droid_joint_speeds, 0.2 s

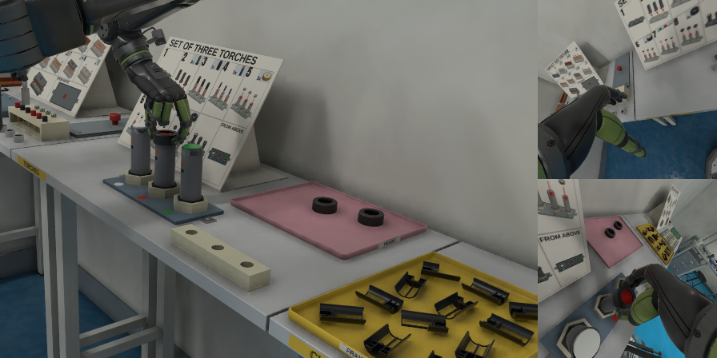R joints 111 27 -119 110 94 -102 168, 417 -193 126, 1 0 -100, -2 -100 0, 40, tips 15 20 125, 24 75 126, 6 75 125, -10 43 56, -22 42 51. L joints 87 67 -77 140 61 -85 72, 391 218 181, 0 -1 -100, -100 0 0, 96, tips 15 12 123, 21 -106 124, 4 -106 125, -13 -107 122, -28 -104 102. Torso joints 383. Base. Camera -523 -881 422, 85 42 -31, 46 -88 7

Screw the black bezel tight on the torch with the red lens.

[0.41, -0.37, -0.61, -0.32, 0.76, 0.45, 0.32, 0.73, 0.000, 0.000, 0.000, 0.000, 0.000, 0.000, 0.000, 0.000, 0.000, 0.000, 0.000, 0.000, 0.000, 0.000, 0.000, 0.00, 0.01, 0.00, 0.01, 0.00, 0.00, 0.00, 0.00, 0.000, 0.000, 0.000, 0.000, 0.000, 0.000, 0.000, 0.000, 0.000, 0.000, 0.000, 0.000, 0.000, 0.000, 0.000, 0.000, 0.000, 0.000, 0.00]
